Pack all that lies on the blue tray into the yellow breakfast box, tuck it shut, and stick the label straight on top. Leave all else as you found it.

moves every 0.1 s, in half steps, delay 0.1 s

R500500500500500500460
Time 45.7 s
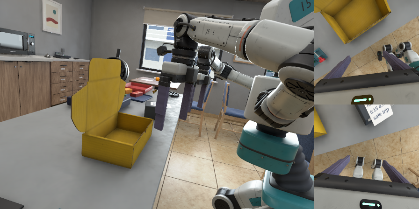C514 R554553453500600500559500581128e600504510 L519545372500600500559500581128e557493309

R500490520505500505460e514480511
R502476553513502514460e538448527
R505462589521504522500e564428544
R511452616523504526469e581438557
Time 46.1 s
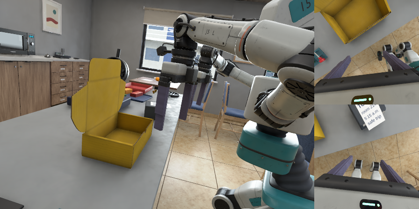C514 R555548464490599509560499580088e608494515 L519545372500600500559500581128e557493309

R513446628526504529500
R513442628526506529500
R513440630526506529500
R514442634527504531500
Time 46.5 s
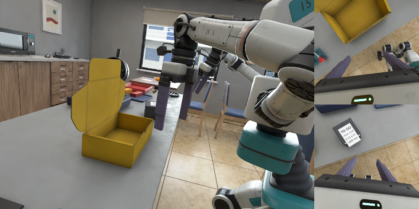C514 R557536492469591528563498577078e627488529 L519545372500600500559500581128e557494309

R516444631527504531500
R517442627527504531500
R515446615524504528500
R513454597521504522500
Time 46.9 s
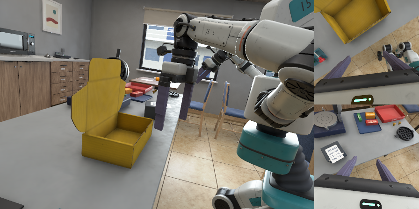C514 R561523520449574544565500576078e649491539 L519545372500600500559500581128e557494309

R510464571516504517500
R505476544511502514500
R502488522508502509500
R500496508
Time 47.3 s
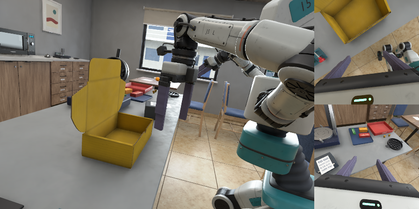C514 R562518531443564551567500575078e657494541 L519545372500600500559500581128e557493309

hold
hold
hold
B502500503
B506500511
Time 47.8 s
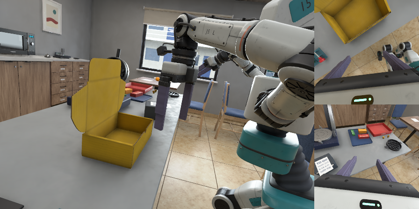C514 R562517531443564551567500574078e656494542 L519545371500600500559500581128e557493309

B511500522
R498502500 B517501533
L500500498 B523501544
R496502499 B528501553
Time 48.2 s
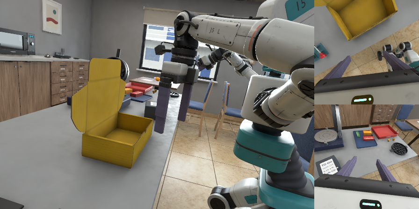C514 R545518527438564546559500580078e638494546 L518544364500600500551500586128e562494306

B532501560
R498500498500498500500 B535502567
B537503572
L502502498 B539503576
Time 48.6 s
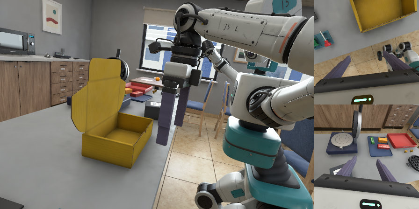C514 R511518513430564532541500591078e599494551 L517544348500600500533500595128e572494300

B540503578
L500500500 B540503578
B540503576
B539503574
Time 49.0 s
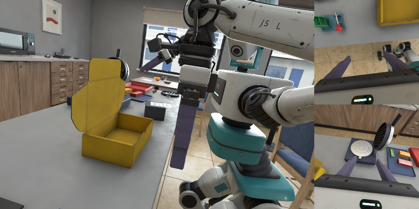C514 R475518489425564515519500598078e552494547 L520545330500600500509500600128e585494296

B536502570
B532502564
B529502556
B525501547
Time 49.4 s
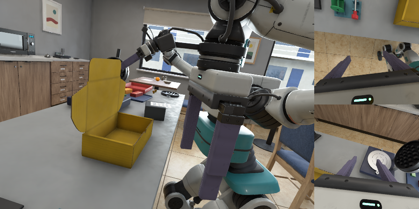C514 R451518463423564500499500600078e515494534 L526545316500600500490500599128e597494295

R500500502 B520500538
B514500528
L500498500 B508500517
R502500502 L498500500
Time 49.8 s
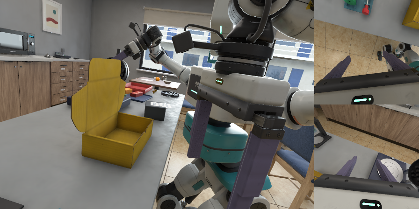C514 R442518450424564493490500600078e499494527 L530545310500600500481500598128e602494296

hold
hold
R500500500500502500500
hold
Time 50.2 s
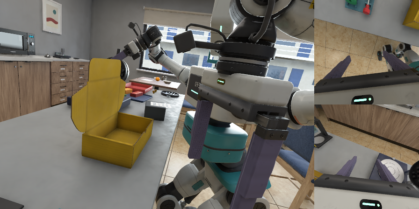C514 R442518450424564493491500600078e499494527 L530545310500600500481500598128e602494296

hold
hold
hold
L497500496502502502500
L493500493505504505500
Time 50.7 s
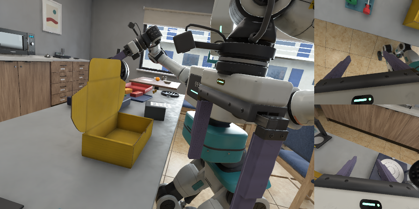C514 R442518450424564493491500600078e499494527 L529545310500600501481499598128e602494296

L487500488505506507500
L483502485508508511500
L476502482511510512500
L471504479511514514500e493544485
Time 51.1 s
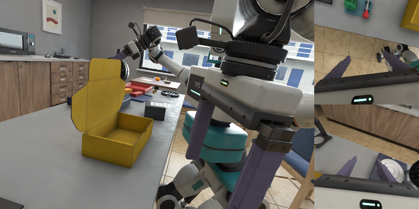C514 R442518450424564493491500600078e499494527 L526545307492599507487492599128e602500294

L465506476511518516500e488554482
L459506478514522520500e482556483
L453508479512524520500e476554484
L446508482510528520500e466554484
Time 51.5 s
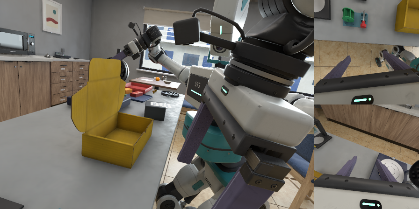C514 R442518450424564493491500600078e499494527 L517546302481596519505481598128e599512290

L438508486506530521500e452548483
L431508491504534522500e445546489
Re500500502 L428504498502536520500e437536492
L425498503498538519500e431526493
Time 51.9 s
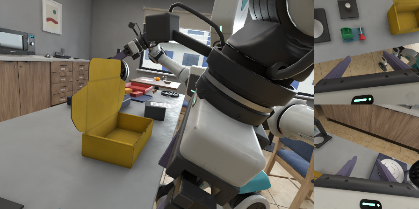C514 R442518450424564493491500600078e499494527 L503548299473591530533479592128e586522287

Re500500500 L422490507494538520500e431510499
L422488509489538518500e431500499
L425482511487536519500e432492505
Re502494502 L429476514485534517500e436484509
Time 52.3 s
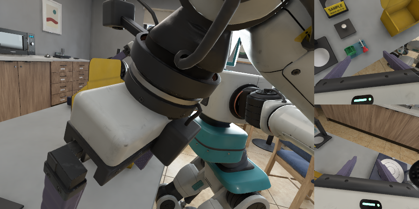C514 R442518450424564493491500600078e499494527 L486545301470590533561491579128e570523288

Re502500502 L437472512482532514500e441476512
L445468511480530512500e450472514
L451468510482526512500e454466513
L458468506484522509500e462470514
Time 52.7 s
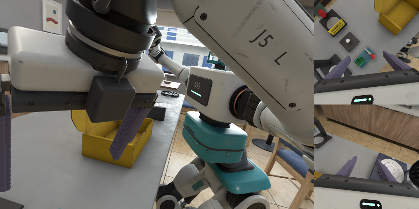C514 R442518450424564493491500600078e499494527 L473538304469591528578507563128e558517291

L467472507485518509500e472474512
L474478505487514507500e480478510
L482482502489510504500e487482509
L490488500493506504500
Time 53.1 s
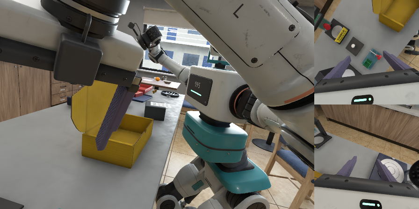C514 R442518450424564493491500600078e499494527 L467533305468592522584517552128e552511293

L496494501
hold
hold
hold
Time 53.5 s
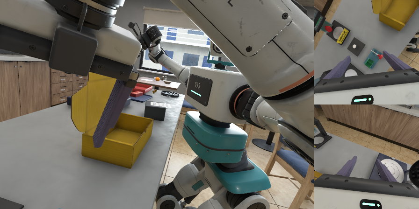C514 R442518450424564493491500600078e499494527 L467532305467592522584518551128e552511293

R517516523488510490500
R537534552475520478500
R553550581470526471500
R563560600468530470500
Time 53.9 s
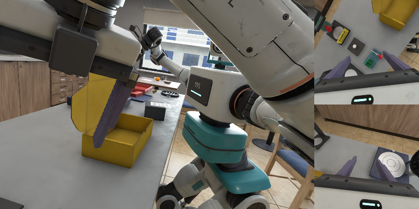C514 R449524460432573492505515599078e505499536 L467532305467592522584518551128e552511293

R565562610469536469500
R563558614472538471500
R562556618474540471500
R559552621476542470500
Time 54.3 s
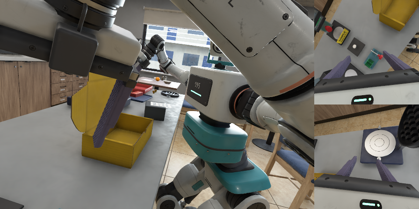C514 R462537485446584491536532588078e525513553 L467532305467592522584518551128e552511293

R553548624478544472500
R550546627482546473500
R546542630485548474500
R541538633487550476500
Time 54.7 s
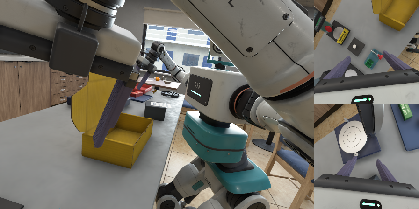C514 R473547513461592494569534564078e547523560 L467532305467592522584518551128e552511293

R531530635490552480500e555528501
R523522636492552481500
R513518638493550483500
R508516641495550483500
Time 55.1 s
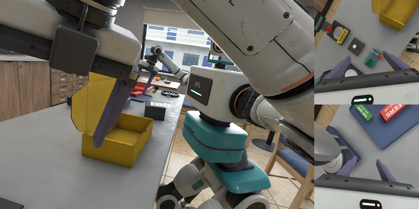C514 R479552542473596498592526530078e557528561 L467532305467592522584518551128e552511293

R502514642499552486500e500476502
R495512640502550487500
R485510640504550491500
R478510637505548493500
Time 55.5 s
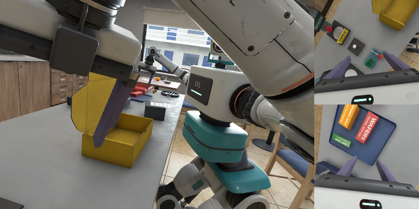C514 R478555573483599504598517493078e555523561 L467532305467592522584518551128e552511293

R477512621507544495500
R478512596507536496500
R482514563506526499500
R488516533506516499500
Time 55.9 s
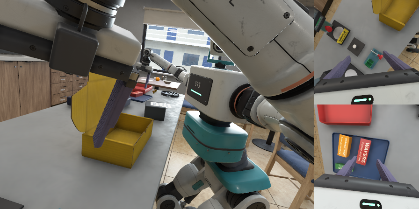C514 R474558593489599509593513467078e545521560 L467532305467592522584518551128e552511293

R493510514506508499500
hold
hold
hold
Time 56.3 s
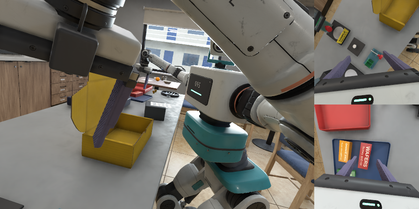C514 R473559595490599512592514464078e544521560 L467532305467592522584518551128e552511293

R489518504
R479538508
R479554508
R485558507
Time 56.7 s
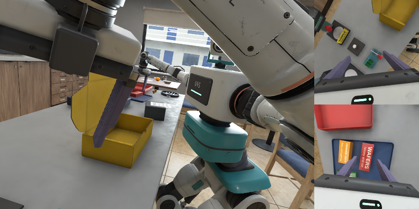C514 R470567596490599512592513464078e543521560 L467532305467592522584518551128e552511293

R491552508
R495542507
R499524504
R500508502
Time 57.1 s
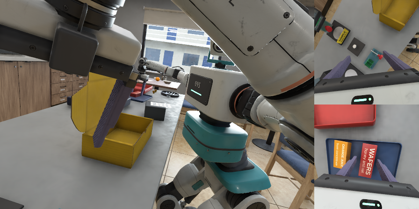C514 R469576598490599512592514464078e543521560 L467532305467592522584518551128e552511293

hold
R500500500500500500467
hold
hold
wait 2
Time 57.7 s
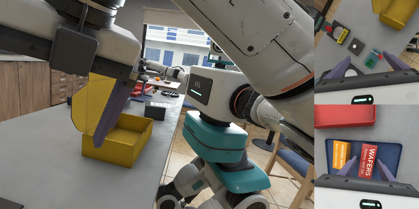C514 R469576598490599512592514464059e543521560 L467532305467592522584518551128e552511293

hold
hold
hold
R501464496498496500500
R503432483496488499490
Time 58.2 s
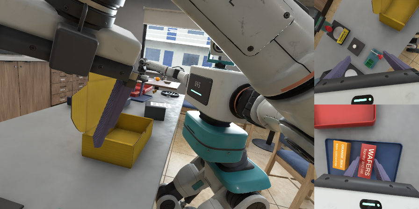C514 R469573597490599511593514465053e543521560 L467532305467592522584518551128e552511293

R516432438489468494500
R529450390484446491500e519504504
R536464371482440493500e532508506
R538474364483444495500e534508506
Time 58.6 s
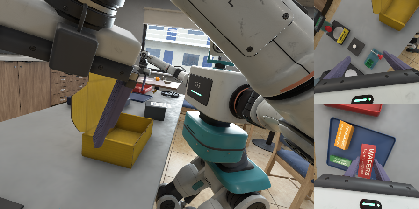C514 R474561578492600499600508497052e547521560 L467533305467592522584518551128e552511293

R538480362483450497500e529506504
R536480362484454499500e525506501
R538482362486456501500e520506500
R540484360488456500500e514508497
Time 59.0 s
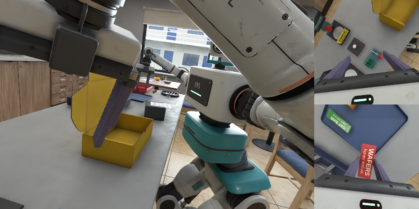C514 R482557548494599488595509531052e553523561 L467532305467592522584518551128e552511293

R540484360488460502500e506506499
R538486360488462502500e494502499
R536486360488462502500
R533488359491464504500
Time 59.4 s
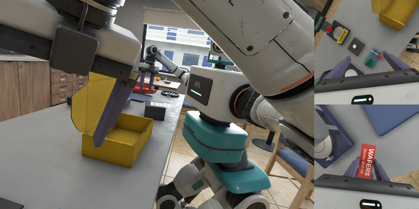C514 R491553518497598480581514556052e552523561 L467532305467592522584518551128e552511293

R531488357493466505500
R529486358493466505500
R523488359495468505500
R519490358497470505500
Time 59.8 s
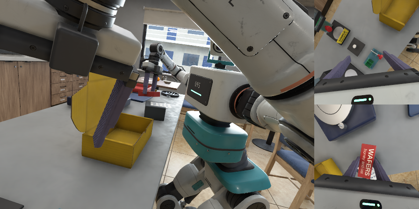C514 R497551488497597477564519574052e537519558 L467532305467592522584518551128e552511293

R512490357497472505500e376458449
R506492356497472505500e372452431
R502492357499474506500e370450408
R500492355501476506500e375448386
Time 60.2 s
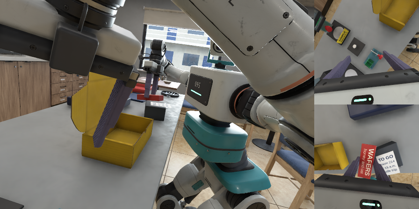C514 R498549458498597478546521586052e509509543 L467532305467592521584518551128e552511293

R496494356503478505500
R488498358505480505500
R479500361507480505500
R467502366509482506500e450466349
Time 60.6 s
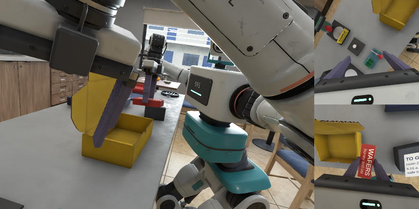C514 R496548428498599483531517594052e488500512 L467532305467592521584518551128e552511293

R456508370513486506500
R449512378514488507500
R447518396513492506500
R450522420513496506500 L500500500
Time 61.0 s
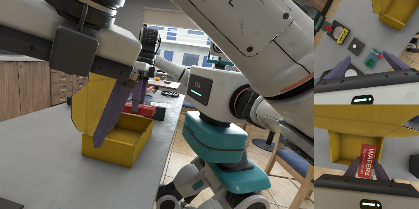C514 R486550403496600495522506597052e484496480 L467533305467592521584518551128e552511293

R464522450511498506500
R477518476507500505500
R488510492503500504500
hold
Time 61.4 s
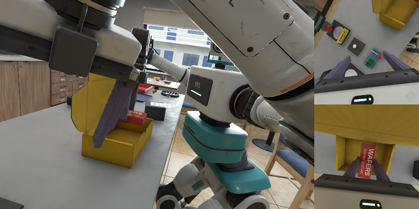C514 R481554396493600501521500598052e485496470 L467532305467592522584518551128e552511293

R500500498500500500500
hold
R500500500
R500504500
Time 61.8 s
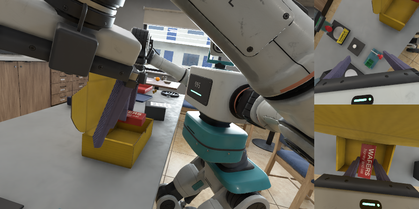C514 R480554396493600501521500598052e485496469 L467532305467592522584518551128e552511293

R498522500
R498542500
R496556499
R493562497
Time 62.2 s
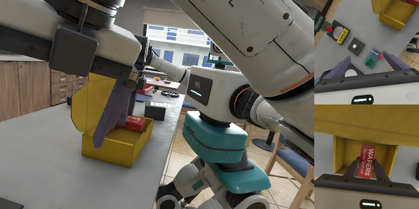C514 R480562396493600501521500598052e483500470 L467532305467592522584518551128e552511293

R496562499
R498558500
R500550500
R502540500500500500514
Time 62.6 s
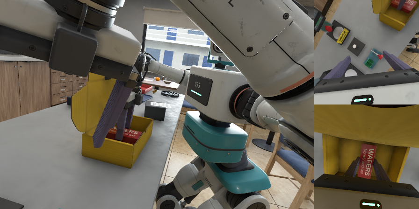C514 R479575396493600501521500598052e482507470 L467532305467592522584518551128e552511293

R500522500500500500509
R500516502
R500508500
hold
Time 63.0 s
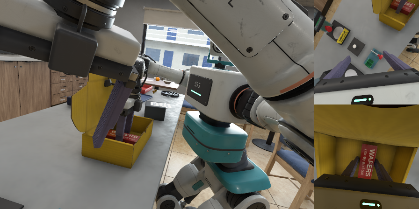C514 R479578396493600501521500598061e481509470 L467533305467592522584518551128e552511293

hold
hold
hold
R500466500
R500430502500502500500
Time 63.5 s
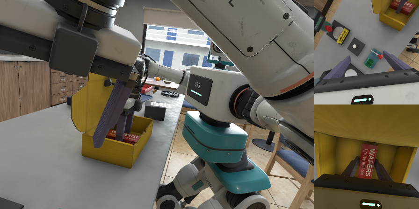C514 R479575396493600501520500598061e482507470 L467533305467592522584518551128e552511293

R500402510501508504500e513442506
R501396526502518508515e516436517
R507422568502534512500e512444553
R514458609501546516500
